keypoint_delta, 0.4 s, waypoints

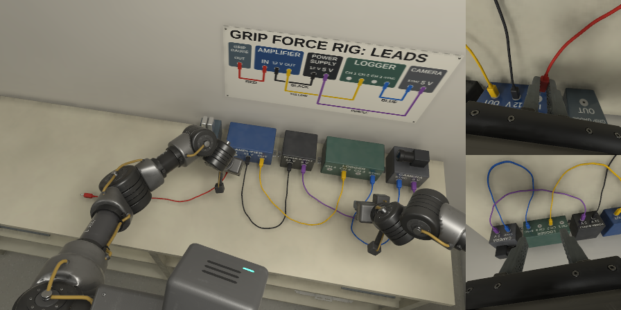R 365 1025 394, 4 85 53, -100 0 7, 55. L -21 1176 586, 11 95 29, -94 0 35, 13. Base. Camera 1235, 0 88 47, 100 1 0

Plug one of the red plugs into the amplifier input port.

R500500500 L520510519490501499484501511 B500500500
